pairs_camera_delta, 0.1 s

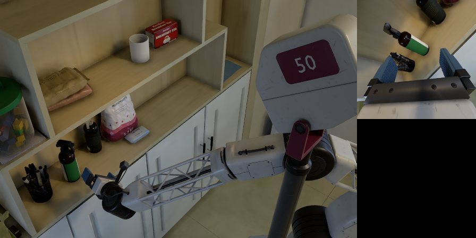R -302 212 1410, -57 -37 74, 69 27 67, 94. Camera 1222, -1 -75 -66

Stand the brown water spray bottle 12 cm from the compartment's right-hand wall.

position x=-18 y=+3 z=+15 rotation rx=+10.5 ry=+0.6 rz=-8.5
